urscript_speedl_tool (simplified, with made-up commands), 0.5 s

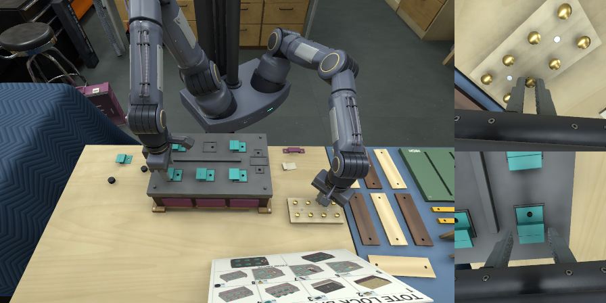R -191 605 375, 0 100 0, -1 0 -100, 50. L 316 728 323, 0 100 0, -69 0 72, 14. Base. Camera 770, -1 81 59, 100 1 0

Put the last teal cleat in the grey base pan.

right: speedl(in_tool([-0.171, -0.104, 0.003, 0.00, 0.00, -0.02]), a=5)
right: rq_move(121)
left: speedl(in_tool([-0.001, 0.001, 0.001, 0.00, 0.00, 0.00]), a=5)
left: rq_move(234)
set_base([0.000, 0.000, 0.000])
